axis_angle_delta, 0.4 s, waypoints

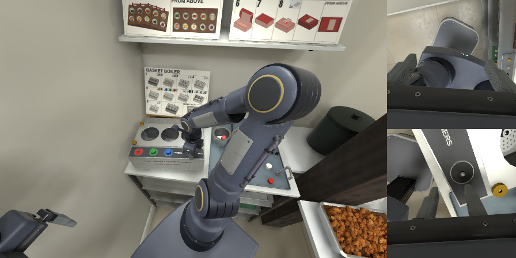R 275 -323 182, -1 0 -100, 37 -93 0, 41. L 250 157 383, 0 0 -100, 34 -94 0, 110. Base. Head -47 48. Camera 25 -58 768, 46 -49 -74, -73 -68 0

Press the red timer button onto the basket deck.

right position: -12.3 -8.4 -2.4; rotation: -0.20 0.55 -0.81 6.3; gripper: 4.0
left position: 0.0 0.0 0.0; rotation: -0.06 -0.99 -0.08 0.1
base: 0.0 0.0 0.0
